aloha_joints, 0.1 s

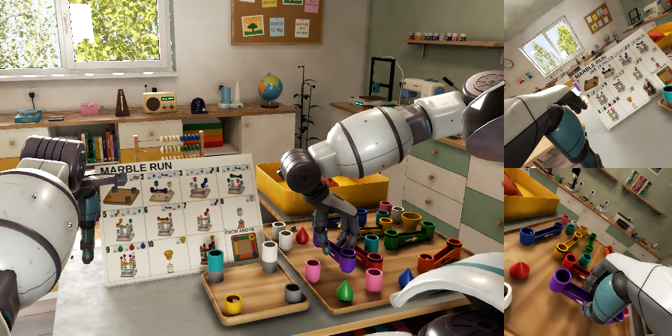R joints 151 23 -120 99 101 -104 165, 724 -127 71, 0 0 -100, -15 -99 0, 19, tips 22 39 153, 34 79 154, 9 79 154. L joints 116 74 -63 101 81 -59 12, 808 445 205, 20 -6 -98, -94 26 -21, 119, tips 22 14 152, 30 -130 154, 6 -130 154. Torso joints 272. Camera -97 578 604, 83 -47 -29, -49 -87 1
[2.024, 1.286, -1.092, 1.755, 1.411, -1.037, 0.211, 1.00, 0.022, 0.014, 0.152, 0.030, -0.130, 0.154, 0.006, -0.130, 0.154, 2.630, 0.409, -2.100, 1.729, 1.757, -1.810, 2.879, 0.16, 0.022, 0.039, 0.153, 0.034, 0.079, 0.154, 0.009, 0.079, 0.154, 0.272]

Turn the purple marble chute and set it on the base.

[2.025, 1.286, -1.091, 1.754, 1.412, -1.037, 0.210, 1.00, 0.022, 0.014, 0.152, 0.030, -0.130, 0.154, 0.006, -0.130, 0.154, 2.681, 0.396, -2.068, 1.834, 1.720, -1.801, 2.800, 0.03, 0.024, 0.065, 0.144, 0.031, 0.065, 0.150, 0.008, 0.065, 0.149, 0.271]
